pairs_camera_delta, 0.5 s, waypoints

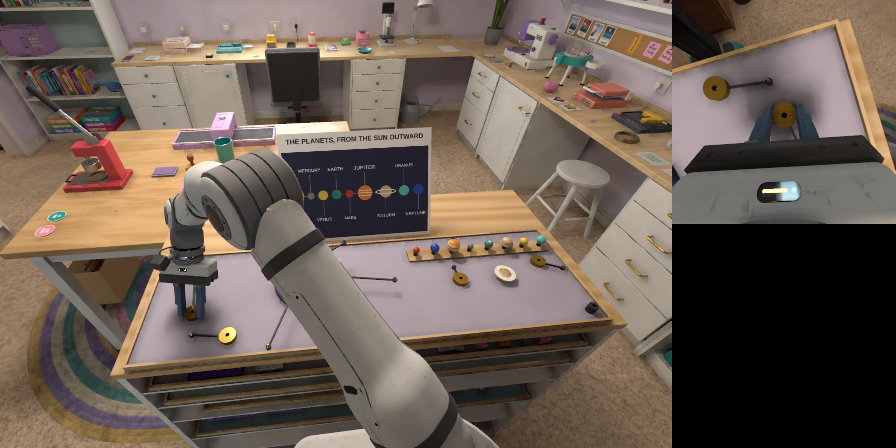R -328 196 724, -4 98 22, -100 -6 7, 33. Base. Camera 658, 0 -74 -67

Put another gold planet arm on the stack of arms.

position x=+1 y=-34 z=-29 rotation rx=+0.0 ry=-0.4 rz=-0.3 grip=-33 | base forward=+0 left=+0 turn_left=+0.0
